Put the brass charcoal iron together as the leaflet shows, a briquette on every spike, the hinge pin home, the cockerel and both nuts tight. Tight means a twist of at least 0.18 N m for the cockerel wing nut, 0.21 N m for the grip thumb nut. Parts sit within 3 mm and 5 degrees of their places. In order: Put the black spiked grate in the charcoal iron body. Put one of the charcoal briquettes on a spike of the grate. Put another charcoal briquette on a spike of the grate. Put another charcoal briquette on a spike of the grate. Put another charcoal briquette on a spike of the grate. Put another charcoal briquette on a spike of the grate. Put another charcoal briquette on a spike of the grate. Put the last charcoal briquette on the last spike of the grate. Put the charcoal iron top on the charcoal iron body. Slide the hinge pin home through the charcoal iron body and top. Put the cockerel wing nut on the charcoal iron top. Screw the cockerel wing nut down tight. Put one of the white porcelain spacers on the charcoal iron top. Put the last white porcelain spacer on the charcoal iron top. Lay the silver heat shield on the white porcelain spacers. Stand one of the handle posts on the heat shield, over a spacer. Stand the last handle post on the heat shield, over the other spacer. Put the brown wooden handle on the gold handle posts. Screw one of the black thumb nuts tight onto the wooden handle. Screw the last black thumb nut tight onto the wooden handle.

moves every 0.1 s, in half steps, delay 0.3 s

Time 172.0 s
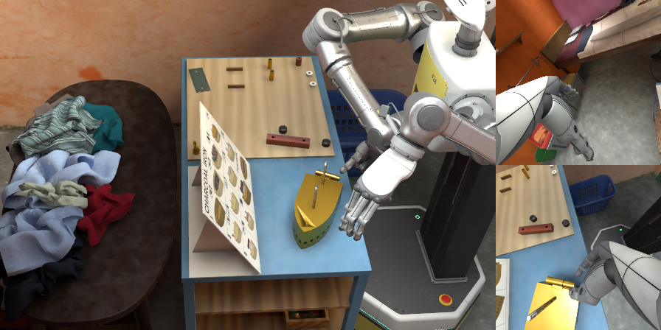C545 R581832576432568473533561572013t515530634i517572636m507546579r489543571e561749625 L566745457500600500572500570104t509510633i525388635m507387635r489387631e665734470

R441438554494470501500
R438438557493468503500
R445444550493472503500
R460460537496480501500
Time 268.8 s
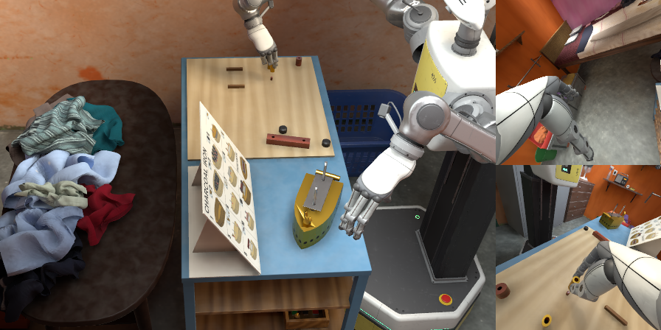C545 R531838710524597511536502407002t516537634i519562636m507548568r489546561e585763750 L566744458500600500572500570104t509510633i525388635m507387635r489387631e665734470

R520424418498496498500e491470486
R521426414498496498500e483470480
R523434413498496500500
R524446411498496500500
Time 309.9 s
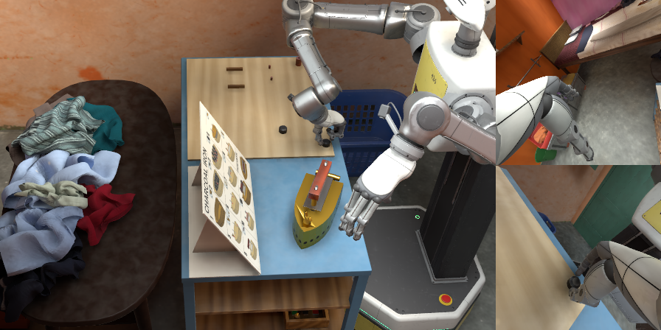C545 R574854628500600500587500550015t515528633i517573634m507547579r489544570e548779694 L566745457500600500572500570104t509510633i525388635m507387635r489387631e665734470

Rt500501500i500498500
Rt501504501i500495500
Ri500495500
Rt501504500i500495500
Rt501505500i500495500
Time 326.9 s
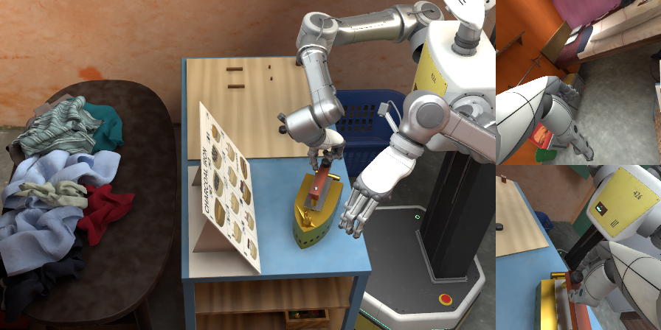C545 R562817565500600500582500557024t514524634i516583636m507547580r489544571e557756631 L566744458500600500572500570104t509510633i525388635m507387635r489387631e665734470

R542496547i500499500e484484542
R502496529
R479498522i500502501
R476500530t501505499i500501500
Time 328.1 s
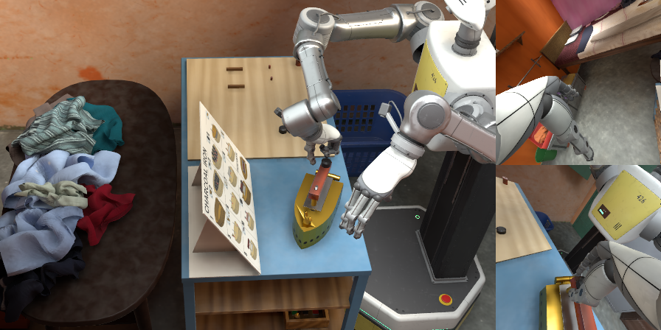C545 R558817569500600500582500557018t515527634i516578635m507547580r489544571e554756636 L567744458500600500572500570104t509510633i525388635m507387635r489387631e665733470

R519498463
R512498470i499493500
R536500505i500492499
R561500541i500492499e482486541
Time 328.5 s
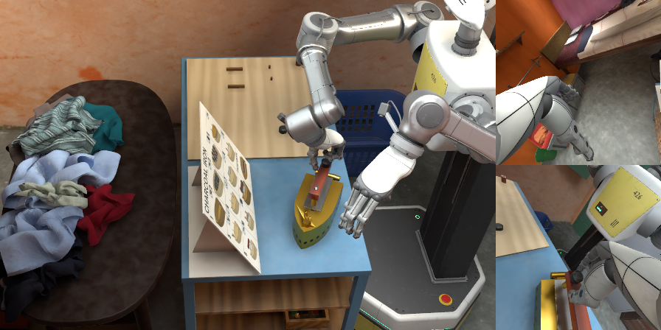C545 R562817565500600500582500557024t514524634i516583636m507547580r489544571e557756631 L566744458500600500572500570104t509510633i525388635m507387635r489387631e665733470

R540496547i500499500
R502494529i500501500
R481498523t500501500i500502500
R476500530t501505500i500501500
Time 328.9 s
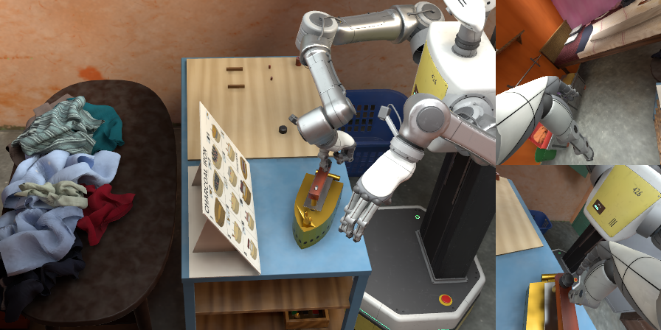C545 R570818566499600500582501557021t514524634i516575635m507546580r489544571e556755632 L566745457500600500572500570104t509510633i525388635m507387635r489387631e665734470

R486498538t501507500
R491498535t501508500
R469498500t502510499e505506485
R444498465t502510499e521510447
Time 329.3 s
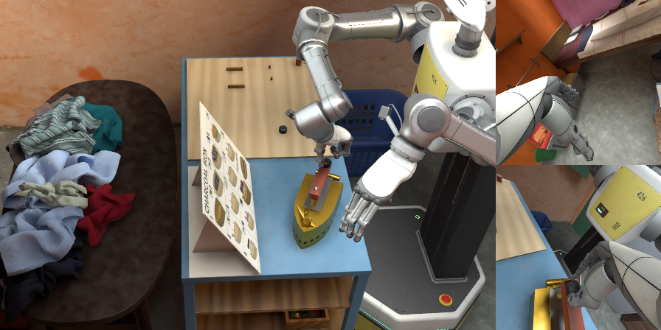C545 R566818571499600500582501557028t513518634i516577635m507547580r489544571e554755637 L566745457500600500572500570104t509510633i525388635m507387635r489387631e665734470

R465498461t500502499
R500500478t500497500
R515498495
hold
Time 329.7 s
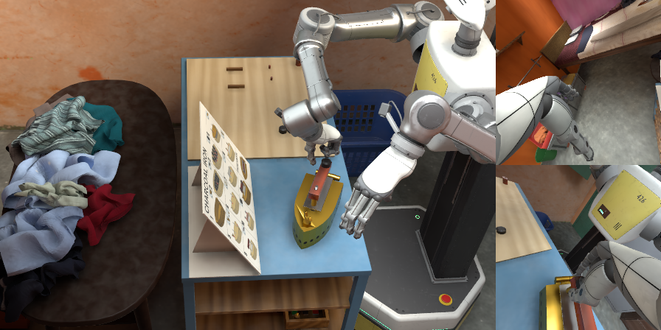C545 R558817569500600500582500557018t515528634i516577635m507547580r489544571e554756636 L567744458500600500572500570104t509510633i525388635m507387635r489387631e665734470

hold
Ri498498500
hold
Ri498496499
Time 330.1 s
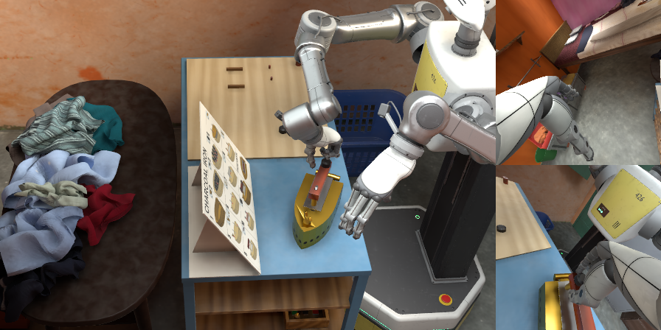C545 R560817568500600500582500557022t514524634i517579636m507547580r489544571e555756633 L566744458500600500572500570104t509510633i525388635m507387635r489387631e665734470

R507500493
R516500481i499495499
R518498469i499494499
R511498463i499491499
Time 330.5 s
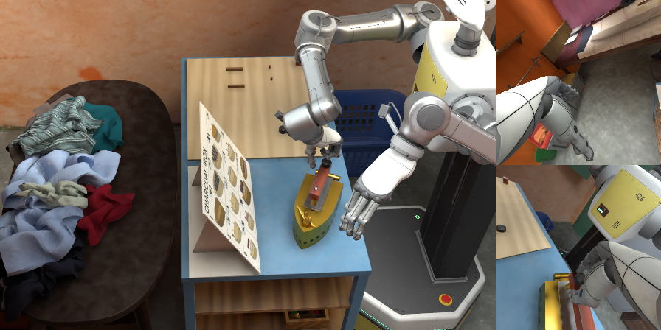C545 R560817567500600500582500557023t514524634i516580636m507547580r489544571e556756633 L566745457500600500572500570104t509510633i525388635m507387635r489387631e665734470

R522498484i500489499
R554498525i501489499e488486528
R556498548i501496499e481480545
R521496539i500502500e488492532
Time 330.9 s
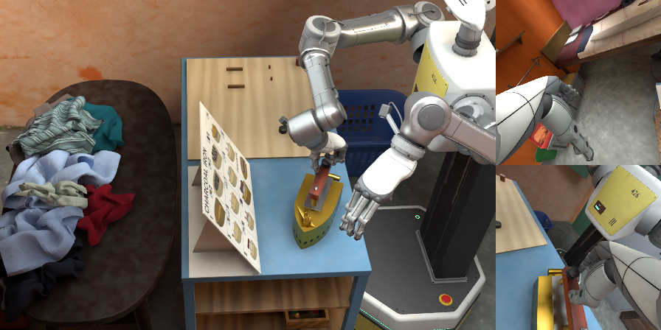C545 R563818562500600500582500557023t514524634i515580635m507546580r489544571e558757628 L567745457500600500572500570104t509510633i525388635m507387635r489387631e665734470

R487498524i500504500
R475500526i500503501
R481500535t501506500i500502501
R492498541t501508499
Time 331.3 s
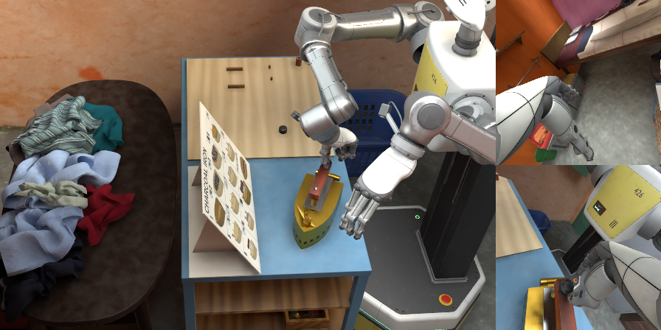C545 R570817568499600499582501557025t513519634i516575635m507547580r489544571e555754634 L567744458500600500572500570104t509510633i525388635m507387635r489387631e665734470

R482498521t502510499
R449496480t502512499e514510462
R449498457t501504500e522512439
R486500467t500498500e517508456
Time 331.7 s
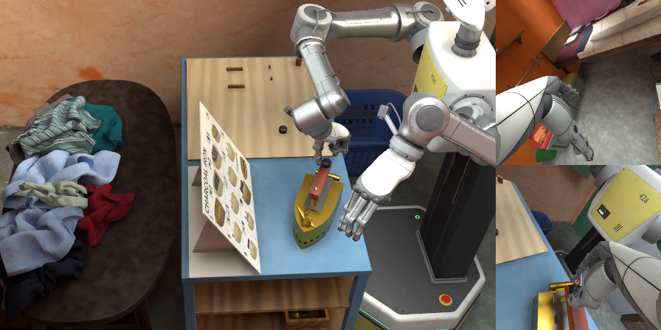C545 R566818574499600499582501557027t513519634i516578636m507547580r489544571e553755640 L566745458500600500572500570104t509510633i525388635m507387635r489387631e665734470

R518500481e510502478
R529498479t500497500i499498499e513498476
R525498468
R516500458i497497499
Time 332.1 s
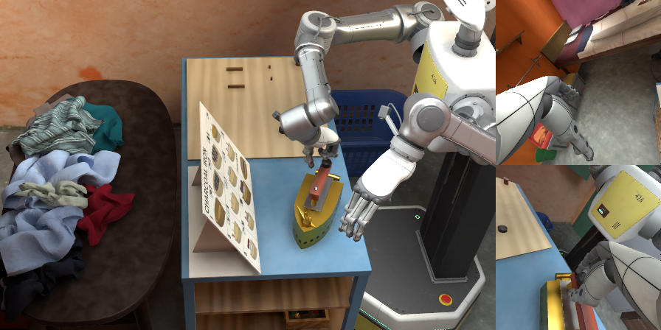C545 R559818568500600501582500557021t515526634i518579636m507547580r489544571e555756633 L566745457500600500572500570104t509510633i525388635m507387635r489387631e665734470

R529500477i496493499
R560500518i497489499
R557500542i497488498e479488545
R519496536i499496499e488488532
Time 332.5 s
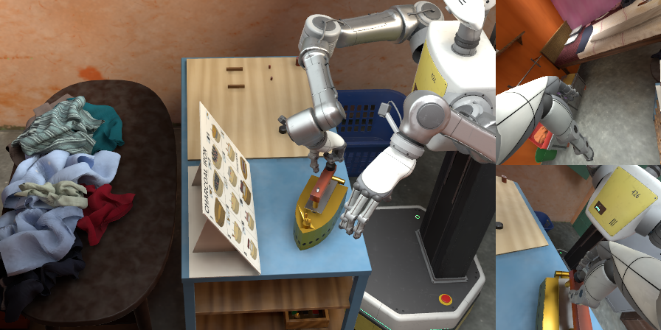C545 R562818562500600501582500558027t514524634i518587636m507547580r489544571e558756628 L567744458500600500572500570104t509510633i525388635m507387635r489387631e665734470

R487496526i500501500
R479498526t501504500
R484498531
R495498534i500501500
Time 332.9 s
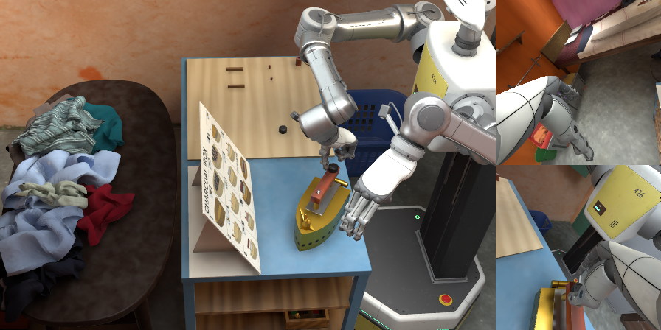C545 R569817568499600500582501557023t514522634i516575635m507546580r489544571e555754634 L567745457500600500572500570104t509510633i525388635m507387635r489387631e665734470

R483498515
R448498476e514512460
R447500459e522512441
R485500471t500499500
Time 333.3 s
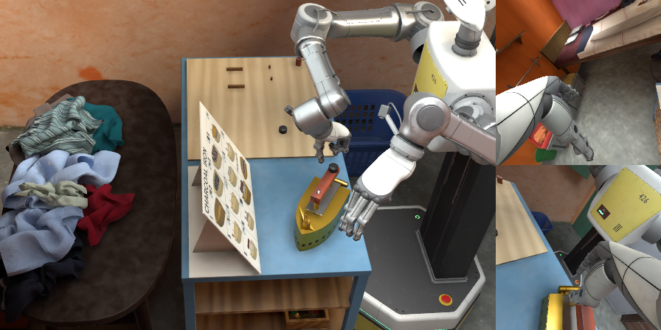C545 R566818574500600500582501557021t514524634i516577635m507547580r489544571e553754640 L566745457500600500572500570104t509510633i525388635m507387635r489387631e665734470

R520498481
R528496481
R521498476
R508500471
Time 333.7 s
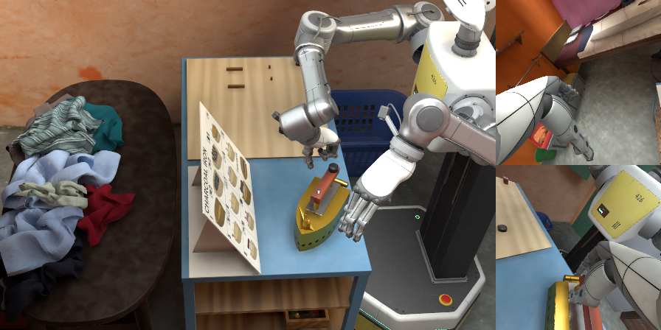C545 R559818567500600500582500557022t514524634i516577635m507547580r489544571e555756633 L566745457500600500572500570104t509510633i525388635m507387635r489387631e665734470

R511500484
R527498507i499498500
R530498524e488490528
R512498531i498501501
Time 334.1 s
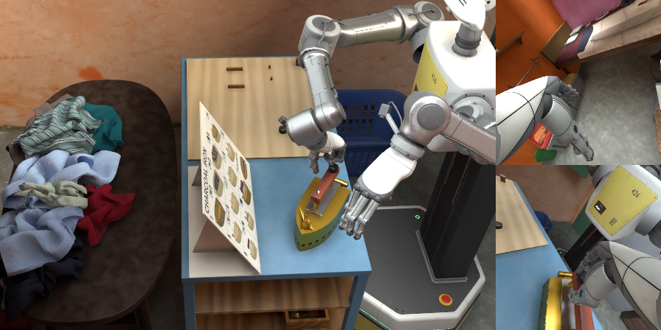C545 R562818562500600500582500557024t514523634i518580635m507547580r489544571e558757628 L566744458500600500572500570104t509510633i525388635m507387635r489387631e665734470

R497498526i499500500
R493500517
hold
R502498502
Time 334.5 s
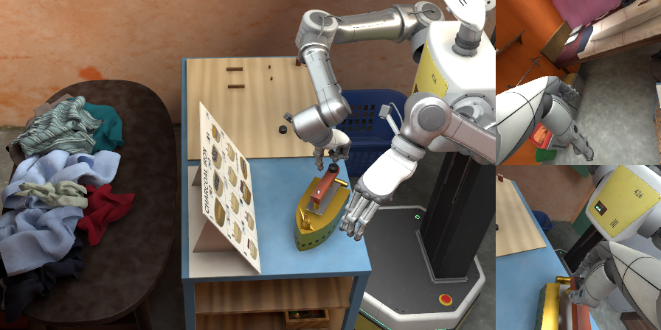C545 R565817566499600500582501557022t514523634i516578636m507547580r489544571e556755632 L567745457500600500572500570104t509510633i525388635m507387635r489387631e665733470

hold
hold
hold
R502498502
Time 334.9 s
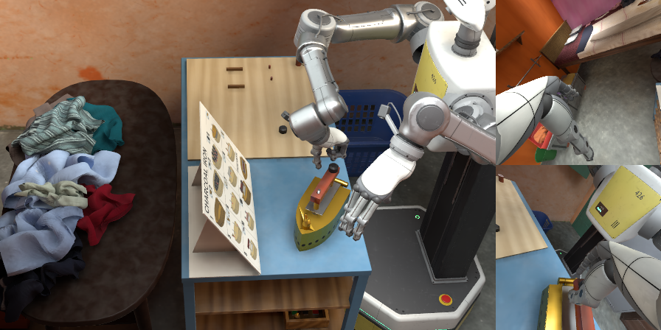C545 R564818567500600500582500557022t514523634i516577635m507547580r489544571e555755634 L566745457500600500572500570104t509510633i525388635m507387635r489387631e665734470

hold
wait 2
R536498474
R564498453
R565498468e519494463
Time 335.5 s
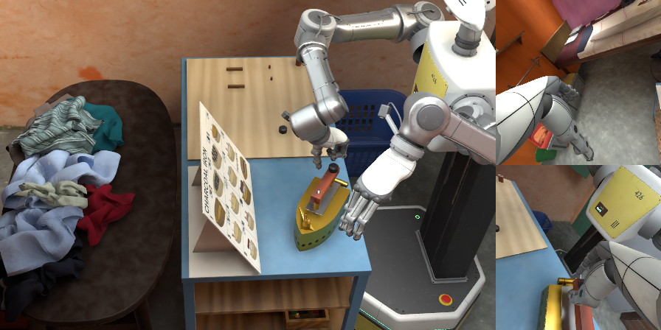C545 R564818567500600500582500557022t514523634i516577635m507547580r489544571e555755634 L566745457500600500572500570104t509510633i525388635m507387635r489387631e665734470

R544498496
R509498514
R484498517
R475498524500502498500
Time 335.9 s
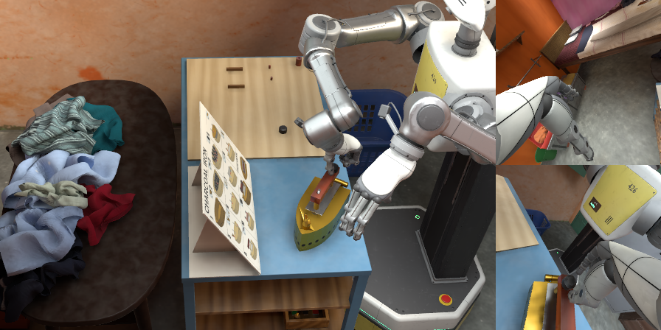C545 R574818561499600500582500557022t514523634i516577635m507547580r489544571e558755628 L567745457500600500572500570104t509510633i525388635m507387635r489387631e665734470

R478498530t500503500
R486498538
R491498533t501508499
R467498500t502510499e505506485
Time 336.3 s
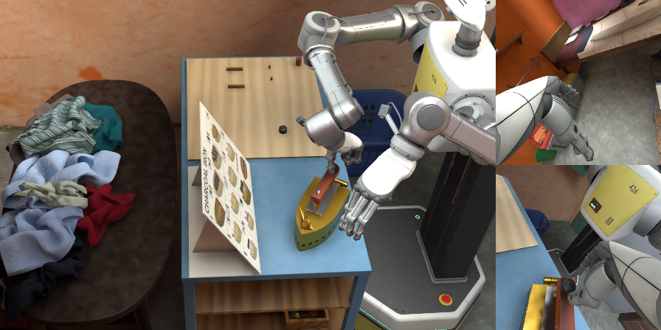C545 R573817563500600500582500557026t513519634i516577635m507547580r489544571e557755631 L566745457500600500572500570104t509510633i525388635m507387635r489387631e665734470

R442498464t502510499e523512447
R463498460t500502500
R505500476t500498500
R526498481i500498500
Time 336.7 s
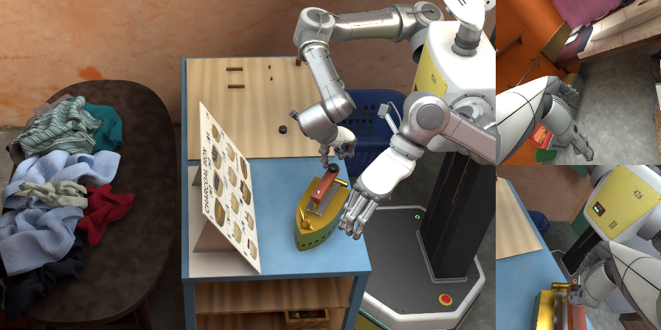C545 R568817568500600500583500556022t514524634i516577635m507547580r489544571e555755634 L566744458500600500572500570104t509510633i525388635m507387635r489387631e665734470

R528498473498500502500
R522498461t500499500i498497500
R517500467e523488464
R541500500i498492499e506466499
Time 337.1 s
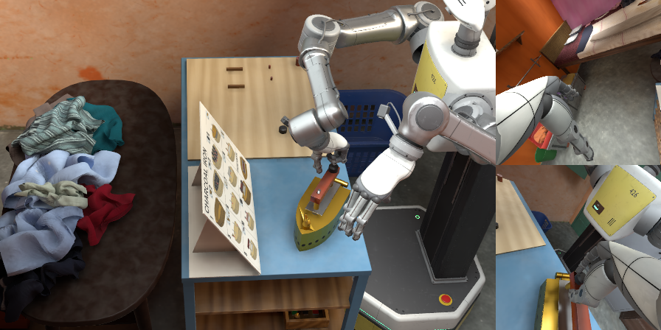C545 R564817562500600501582499557022t514525634i518579636m507547580r489544571e558756628 L566745458500600500572500570104t509510633i525388635m507387635r489387631e665734470

R564498535i498490498e487462536
R543498541i498493498e483482537
R500496531i499500500e488500520
R481498525i500502501e491504515
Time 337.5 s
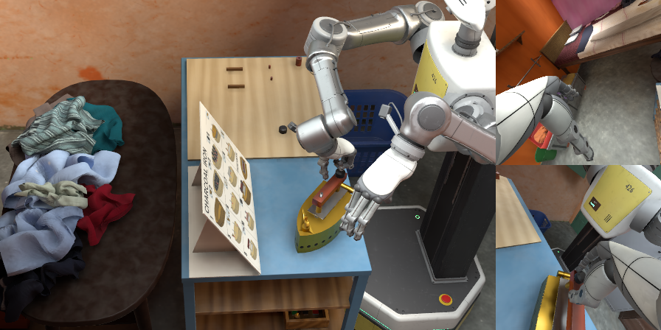C545 R570818558500600501582500557023t514524634i518580636m507547580r489544571e561753623 L567745457500600500572500570104t509510633i525388635m507387635r489387631e665733470

R480498529t501504500i500502501e490502520
R490498533t500501500i500501500e489498524
R492498529
R466498497
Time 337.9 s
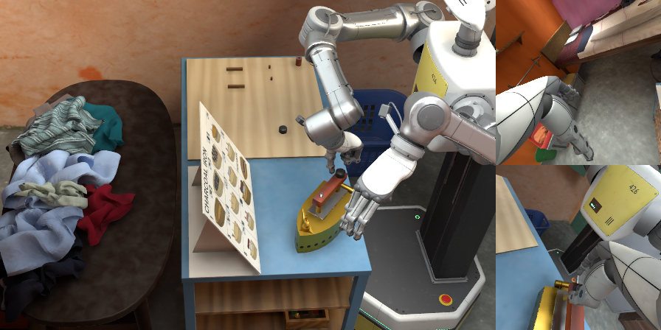C545 R573817564500600500582500557022t514523634i516577635m507547580r489544571e558750630 L566745457500600500572500570104t509510633i525388635m507387635r489387631e665734470

R440498464
R463500460
R505500476e515504466
R528498483e513498476
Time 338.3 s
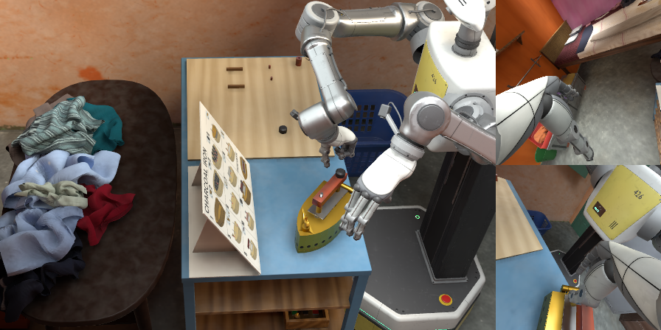C545 R568817568500600500582500557022t514524634i516577635m507547580r489544571e556750634 L567744458500600500572500570104t509510633i525388635m507387635r489387631e665734470

R527496479e516502471
R514498472e521504463
R511500476e519504467
R538500505
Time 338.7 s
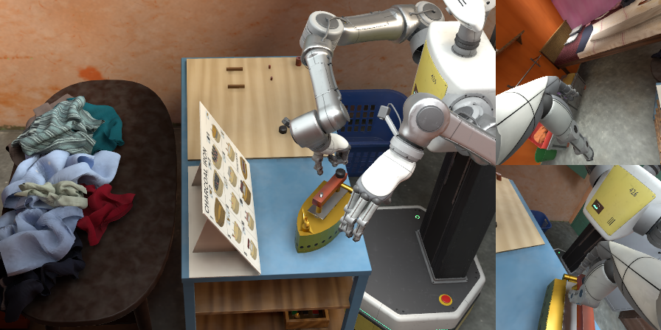C545 R565817561500600500582500557022t514524634i516577635m507547580r489544571e559752627 L566745457500600500572500570104t509510633i525388635m507387635r489387631e665734470

R567500533
R548498536
R503496527
R481498525e493498515
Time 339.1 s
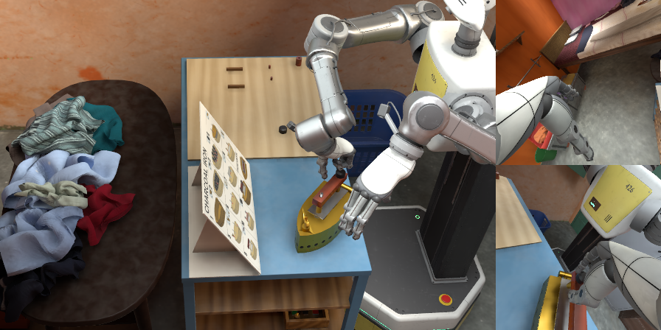C545 R569817558500600500582500557021t514524634i518576635m507547580r489544571e561752624 L566745458500600500572500570104t509510633i525388635m507387635r489387631e665734470

R480500531
R489498535
R492498529
R466498495
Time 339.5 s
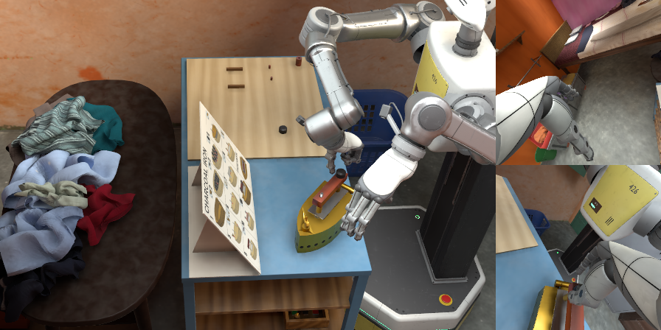C545 R573818564500600500582500557023t514523634i516577635m507547580r489544571e558750630 L567745457500600500572500570104t509510633i525388635m507387635r489387631e665734470

R440498464
R463500462e522514449
R505500476
R528498483
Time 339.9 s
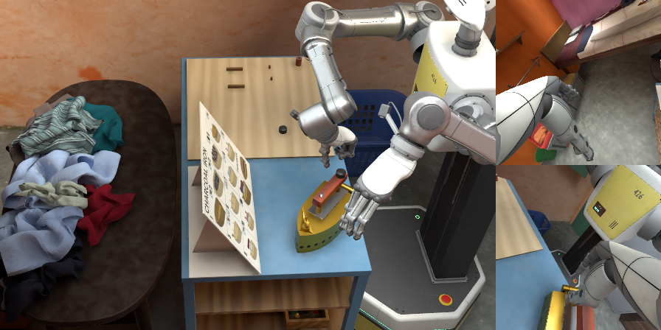C545 R568817568500600500582500557022t514524634i516577635m507547580r489544571e556751634 L567744458500600500572500570104t509510633i525388635m507387635r489387631e665734470

R526496481
R515498485
hold
hold
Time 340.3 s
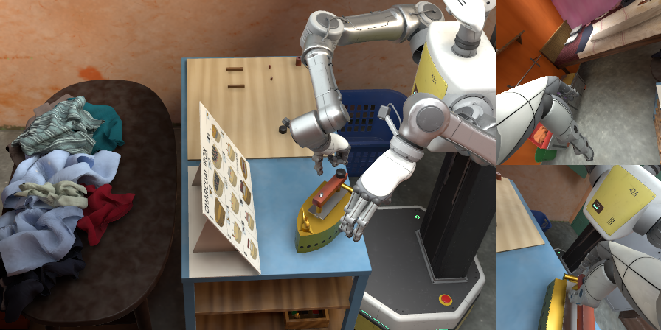C545 R565818561500600500582500557022t514524634i516577635m507547580r489544571e559752627 L566745457500600500572500570104t509510633i525388635m507387635r489387631e665734470

hold
R502496490
R507496483
R539498508
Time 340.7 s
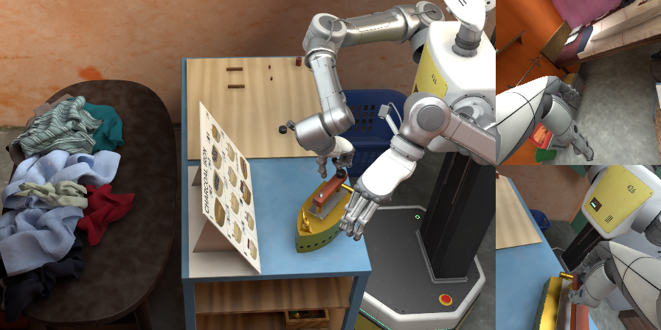C545 R567818559500600500582500557022t514524634i516578635m507547580r489544571e561753624 L566745457500600500572500570104t509510633i525388635m507387635r489387631e665734470

R569500534e483484537
R548498536e485482534
R503496527
R481498525
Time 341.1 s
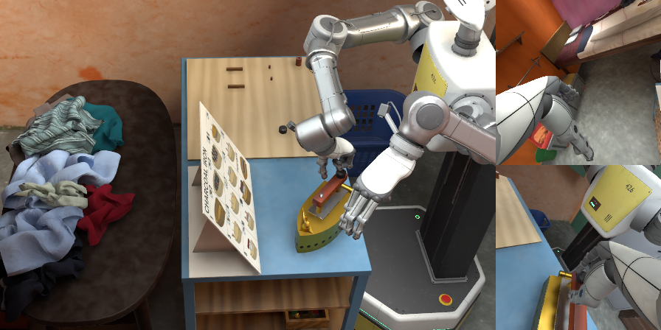C545 R569817558500600500582500557021t514524634i519574635m507547580r489544571e561753624 L566745458500600500572500570104t509510633i525388635m507387635r489387631e665734470

R478500530
R487498534
R498498530
R489498506
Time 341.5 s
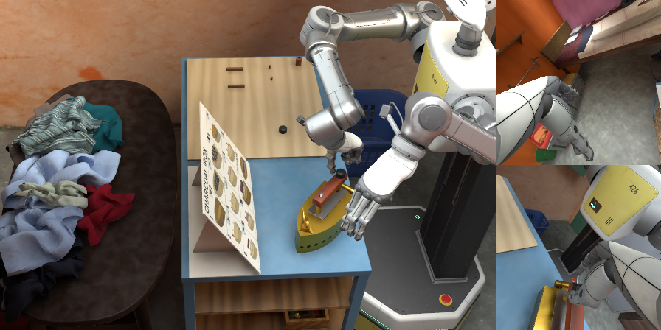C545 R573817564500600500582500557023t514523634i516577635m507547580r489544571e558750630 L567745457500600500572500570104t509510633i525388635m507387635r489387631e665734470

R475498481
R486498467e518508459
R508500471e517502463
R513500484
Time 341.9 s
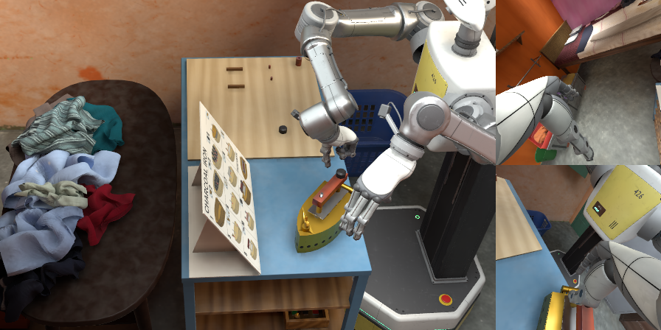C545 R570817568500600500582500557022t514524634i516577635m507547580r489544571e556750635 L566744458500600500572500570104t509510633i525388635m507387635r489387631e665734470

R509498498
hold
hold
hold
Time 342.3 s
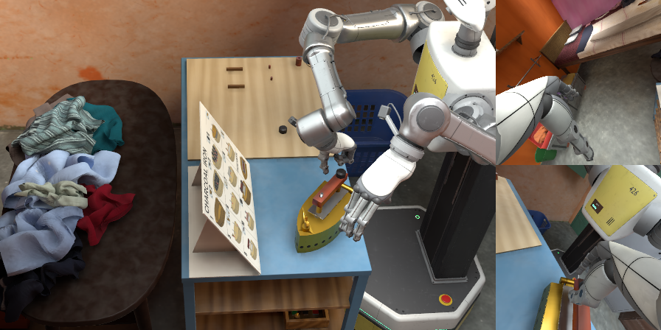C545 R569818562500600500582500557022t514524634i516577635m507547580r489544571e559751629 L566745457500600500572500570104t509510633i525388635m507387635r489387631e665733470

hold
hold
R502498502
hold
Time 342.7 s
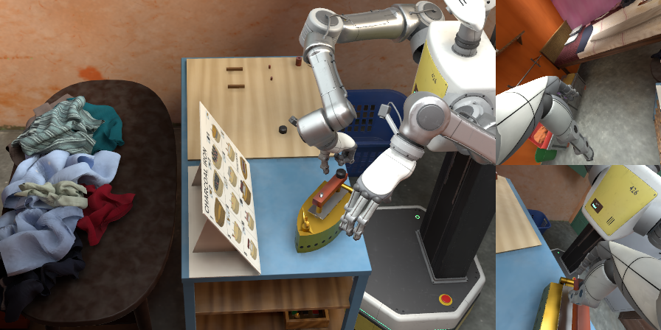C545 R569818562500600500582500557022t514524634i516577635m507547580r489544571e559751629 L566745457500600500572500570104t509510633i525388635m507387635r489387631e665734470

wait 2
R536498474
R564498453
R566498466e524498462
R543498498e507490493
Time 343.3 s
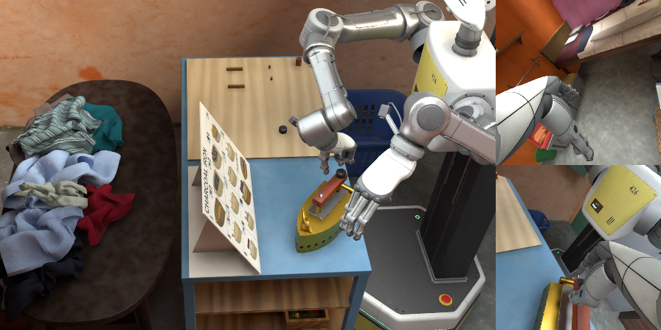C545 R569818562500600500582500557022t514524634i516577635m507547580r489544571e559751628 L566745457500600500572500570104t509510633i525388635m507387635r489387631e665734470

R509498514
R484498517
R475498524
R473498533
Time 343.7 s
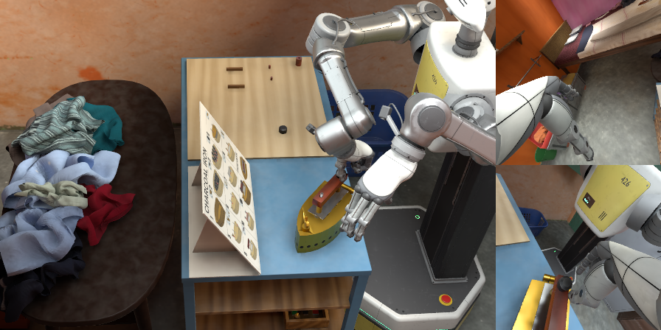C545 R580818556500600500582500557022t514524634i516577635m507547580r489544571e562750623 L567745457500600500572500570104t509510633i525388635m507387635r489387631e665734470

R484498540
R491498535t501507499
R467498500t502509499e505510487
R442498464t502510499e524518450
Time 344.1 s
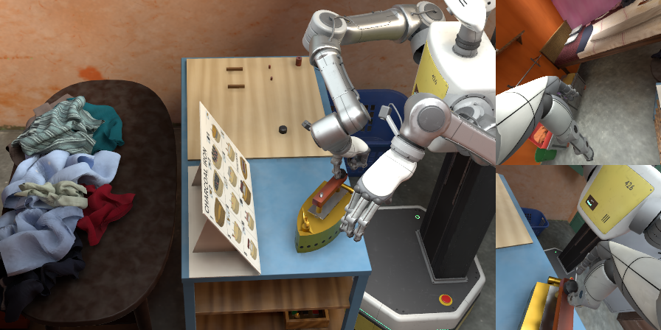C545 R576817559500600500582500557028t513518635i516577635m507547580r489544571e560751626 L566745457500600500572500570104t509510633i525388635m507387635r489387631e665734470

R463498460t501503500
R503500476t500499500
R524498480t499497501
R528500473i498495499
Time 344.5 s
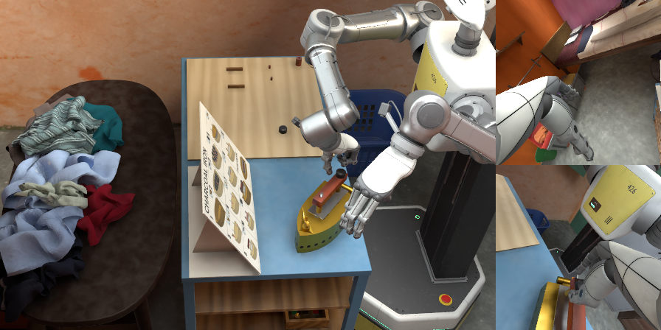C545 R569817560500600500582500557020t515526634i516577635m507547580r489544571e560752626 L567744458500600500572500570104t509510633i525388635m507387635r489387631e665734470

R521498465t500499500
R517498467i498493499
R539498499i498490499e500492502
R563498535i498488499e481478537
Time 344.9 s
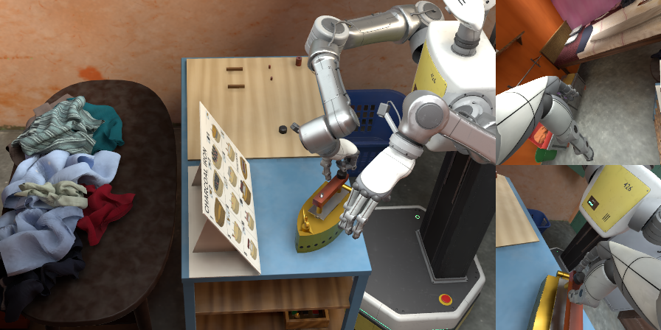C545 R570817556500600500582500557025t514524634i518582636m507547580r489544571e563753621 L566744458500600500572500570104t509510633i525388635m507387635r489387631e665734470

R541498543i499492499e479484537
R500496531i500501500
R483498525i500503500
R480498529t501507500
